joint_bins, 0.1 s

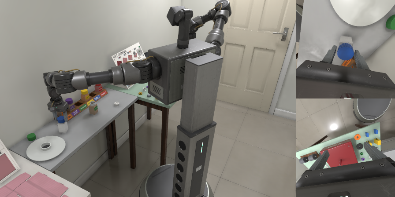R joints -35 130 32 137 -59 14 145, 371 -369 262, 0 0 -100, -31 95 0, 110. L joints 87 73 -104 80 -71 4 49, 443 614 95, 3 -4 -100, 75 67 0, 56. Torso joints 755. Base. Camera -904 927 996, 70 -51 -51, -59 -81 0

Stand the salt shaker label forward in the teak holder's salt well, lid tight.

128 128 128 128 128 128 128 255 127 130 129 127 132 133 123 130 128 128 128 128
